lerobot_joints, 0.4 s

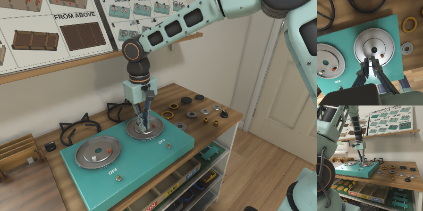R joints 7 33 32 90 -19 62 30, 541 142 879, 1 -1 -100, 1 -100 1, 11. Torso joints 231. Base. Camera 101 426 1291, 66 -53 -53, -64 -77 -2
{"j1.pos": 6.6, "j2.pos": 32.8, "j3.pos": 31.5, "j4.pos": 90.3, "j5.pos": -19.5, "j6.pos": 61.9, "j7.pos": 29.7, "grip.pos": 8, "t1.pos": 231.3, "forward.pos": 0.0, "left.pos": 0.0, "turn_left.pos": 0.0}

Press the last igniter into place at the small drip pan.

{"j1.pos": 6.5, "j2.pos": 33.0, "j3.pos": 31.4, "j4.pos": 90.5, "j5.pos": -19.6, "j6.pos": 61.5, "j7.pos": 29.9, "grip.pos": 0, "t1.pos": 231.3, "forward.pos": 0.1, "left.pos": -0.1, "turn_left.pos": 0.0}
